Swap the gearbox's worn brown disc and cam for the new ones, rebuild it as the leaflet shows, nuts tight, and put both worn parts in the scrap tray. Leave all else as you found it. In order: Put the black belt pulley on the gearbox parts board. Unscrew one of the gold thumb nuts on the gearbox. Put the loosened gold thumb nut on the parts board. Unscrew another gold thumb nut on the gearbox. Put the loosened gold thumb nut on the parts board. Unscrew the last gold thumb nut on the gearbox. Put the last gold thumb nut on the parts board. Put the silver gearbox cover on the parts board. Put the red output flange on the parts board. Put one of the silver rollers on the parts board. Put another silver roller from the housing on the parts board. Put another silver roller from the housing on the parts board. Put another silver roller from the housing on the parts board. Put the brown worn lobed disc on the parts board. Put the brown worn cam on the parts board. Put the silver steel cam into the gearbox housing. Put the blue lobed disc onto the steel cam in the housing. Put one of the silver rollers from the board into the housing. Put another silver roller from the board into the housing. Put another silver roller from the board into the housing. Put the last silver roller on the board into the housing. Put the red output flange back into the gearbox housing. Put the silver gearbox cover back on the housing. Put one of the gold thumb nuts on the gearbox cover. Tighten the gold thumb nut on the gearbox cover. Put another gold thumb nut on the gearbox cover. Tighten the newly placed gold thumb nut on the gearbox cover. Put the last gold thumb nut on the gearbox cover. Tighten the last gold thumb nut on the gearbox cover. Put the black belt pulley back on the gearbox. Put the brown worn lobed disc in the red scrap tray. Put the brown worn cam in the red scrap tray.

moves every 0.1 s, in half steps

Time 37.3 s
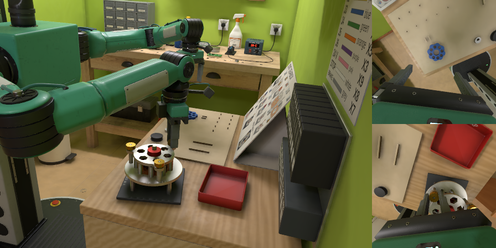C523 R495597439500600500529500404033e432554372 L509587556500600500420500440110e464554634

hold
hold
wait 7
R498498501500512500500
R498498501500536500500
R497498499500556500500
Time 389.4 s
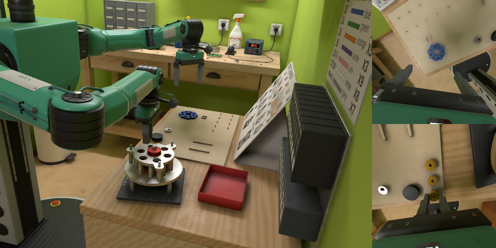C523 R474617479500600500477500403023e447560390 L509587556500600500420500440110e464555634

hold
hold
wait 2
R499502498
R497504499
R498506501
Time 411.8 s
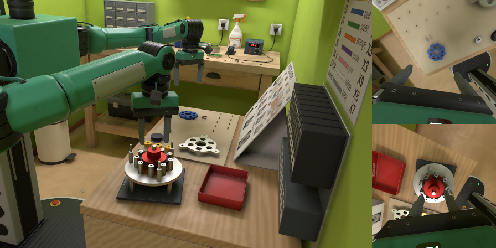C523 R483590427500600500404500474052e419549361 L509587556500600500420500440110e464554634

R498512501499500498495
R497520499
R499526498500500500497
R500530500
R498530501
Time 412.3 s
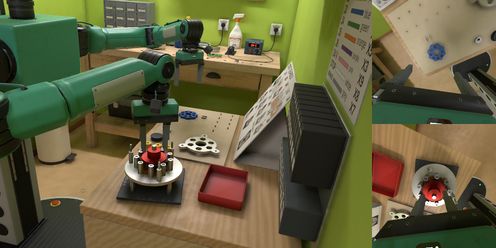C523 R484595427500600500403500474046e419552361 L509587556500600500420500440110e464554634

R498520501
R497512499
hold
hold
hold
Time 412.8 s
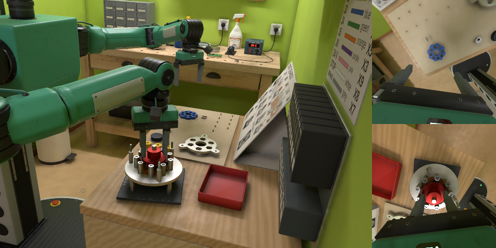C523 R484599427500600500404500474046e419553361 L509587556500600500420500440110e464554634

R498498501500500500494
hold
hold
R497498499500500500494
hold
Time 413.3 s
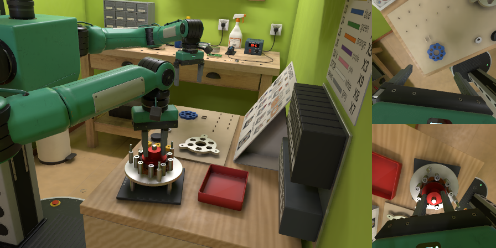C523 R484599427500600500404500474036e419553361 L509587556500600500420500440110e464554634

R498498501500500500494
hold
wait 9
R497494499
R497488499
R498486501
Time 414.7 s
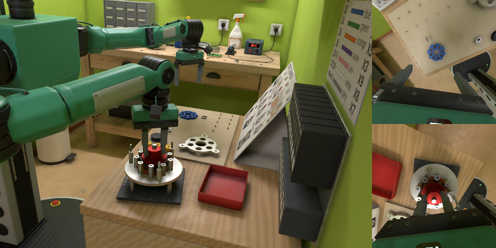C523 R484598427500600500404500474035e419553361 L509587556499600500420500440110e464554634

R498486501
R498486501
R498486501
R497486499
R497486499
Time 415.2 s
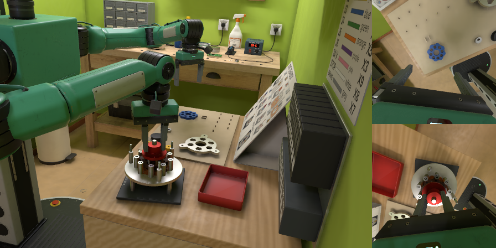C523 R484595427500600500404500474035e419552361 L509587556500600500420500440110e464554634

R497486499
R498486501
R498486501
R498488501
R498488501
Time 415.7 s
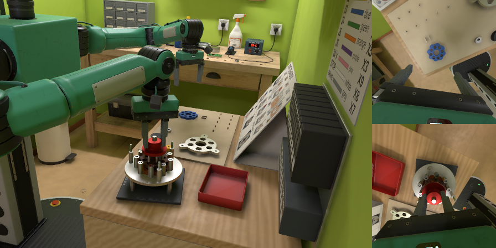C523 R484593427500600500404500474035e419550361 L509587556500600500420500440110e464554634

R498486501
R497486499
R497488499
hold
hold
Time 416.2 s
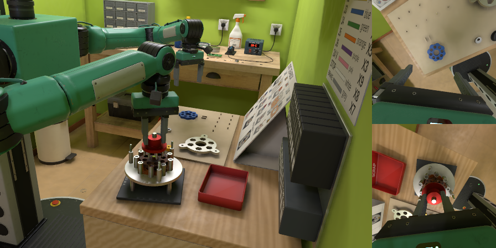C523 R484590427500600500404500474035e419549361 L509587556500600500420500440110e464554634

hold
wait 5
R498480501
R499460504
R503446520
R506446538e532464525
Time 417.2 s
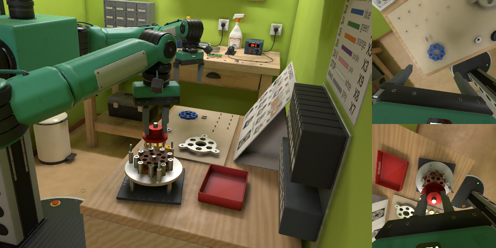C523 R484583430500600500404500474035e421547363 L509587556500600500420500440110e464554634

R510464560
R513488578
R516502585
R518500585
R517498583
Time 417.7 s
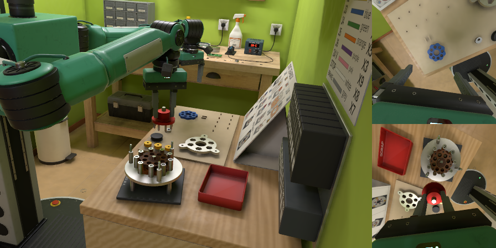C523 R488580449500600500404500474035e435542375 L509587556499600500420500440110e464553635

R517498583
R517500583
R517502583
R517504583e544494568
R517510583
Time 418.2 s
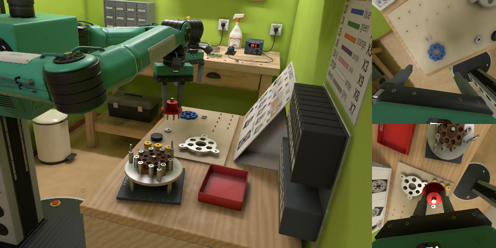C523 R494581473500600500403500474035e448541391 L509587556499600500420500440110e464553635

R515524577
R513538571
R513546565
R512552561
R506562544
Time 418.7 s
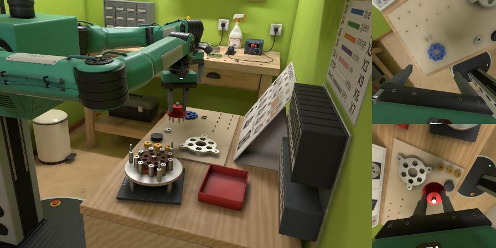C523 R498593491500600500404500474035e456545408 L509587556500600500420500440110e464553634

R504570526
R501568508
R498558501
R497544499
R496528499
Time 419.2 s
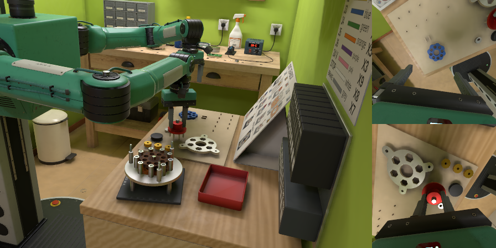C523 R499609494500600500404500474035e457554410 L509587556500600500420500440110e464553634

R497512499
R497502499
hold
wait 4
R497496497
hold
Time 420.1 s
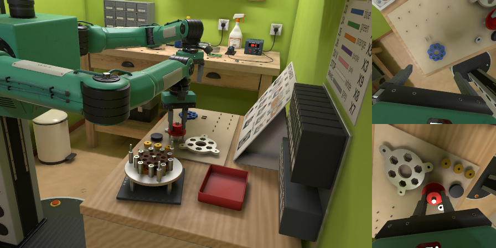C523 R499610493500600500404500474035e457555410 L509587556499600500420500440110e464553634

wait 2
R497498499
R497502499
R497504499
R497504499
R497504499
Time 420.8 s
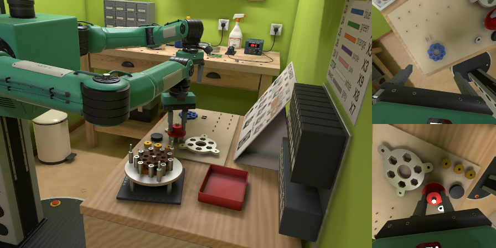C523 R499612493500600500404500474035e457556410 L509587556499600500420500440110e464553634

R497504499
R497504499
R497504499
R497498499
hold
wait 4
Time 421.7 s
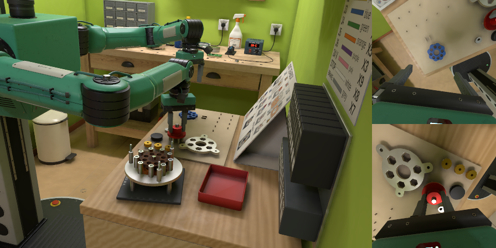C523 R499613493500600500404500474035e457556410 L509587556499600500420500440110e464553634

R497496499500500500514
R497498499500500500511
hold
hold
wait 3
R497480499
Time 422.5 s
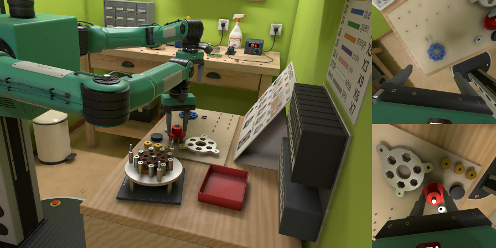C523 R499613493500600500404500474046e457556410 L509587556499600500420500440110e464553634

R497460499
R497436499
R497420499
R496412495
R494416487
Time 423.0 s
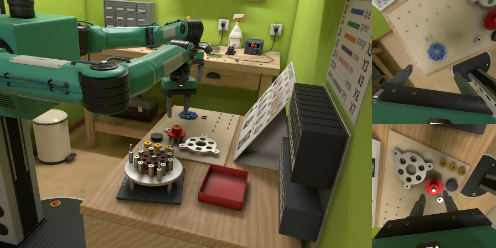C523 R498596493500600500404500474046e457548410 L509587556500600500420500440110e464553634

R482434466
R473454444
R465472427
R461486420 L496498495500500500497
R461492420 L496498480
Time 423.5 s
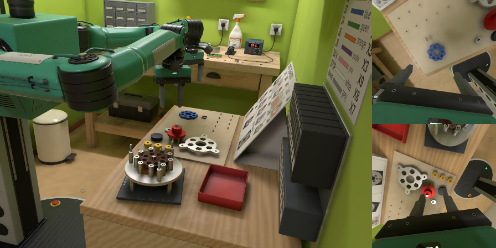C523 R492585479500600500404500474046e450543396 L509587556499600500420499440107e464553634

R463492420 L494498462500502500494
R463490420 L492496439
R463490420 L491496423500504500494
R463490422 L488496415
R461492422 L486496414500504500494
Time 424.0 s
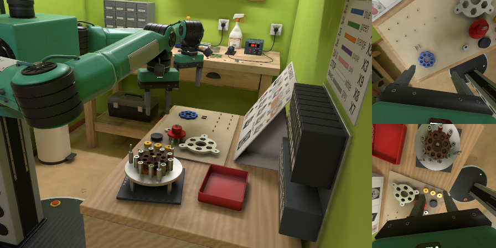C523 R482583458500600500404500474046e438544378 L507587540499600500418499442095e473554623

R461492422 L488496413499504498500
R463490420 L488496413499504498494
R463490420 L488496413500504500500
R461492422 L486496414500504500495
R464492424 L486496414500504500500
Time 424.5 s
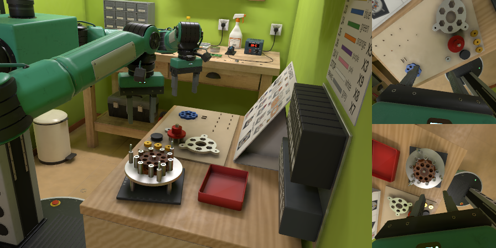C523 R474581439500600500404500474046e421545362 L504586519499600500417500445078e484554604

R464494424 L487496416500504500494
R463496422 L488498415500504500500
R463498422 L488498415499504498494
R463498422 L487496416497504499500
R464498424 L487496416498504501494
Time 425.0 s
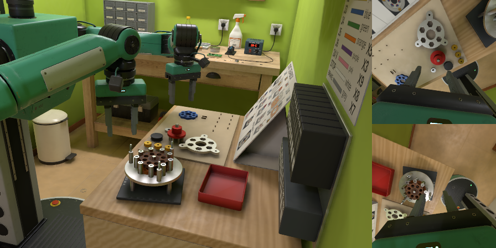C523 R464581416500600500404500474046e400547351 L501586494500600500415500448066e490553583

R466498423 L489496417500504500500
R466498423 L489496417499504498494
R465498421 L490496419497504499500
R465498421 L490496419498504501494
R466496423 L490496419500504500500
